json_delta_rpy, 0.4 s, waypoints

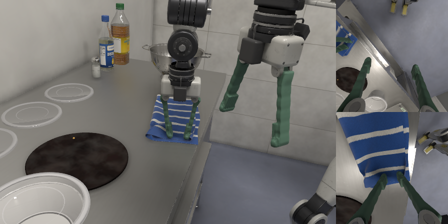R 579 -281 17, -3 2 -100, -84 55 3, 30. L 585 -27 184, 0 0 -100, 0 100 0, 124. Camera 949 301 421, -44 -78 -45, -88 46 7

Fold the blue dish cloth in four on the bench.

{"right": {"position": {"x": 4.5, "y": -2.5, "z": -3.1}, "rotation": {"roll": 0.0, "pitch": -0.2, "yaw": 0.0}, "grip": 0.51}, "left": {"position": {"x": 0.9, "y": -0.1, "z": -0.5}}}
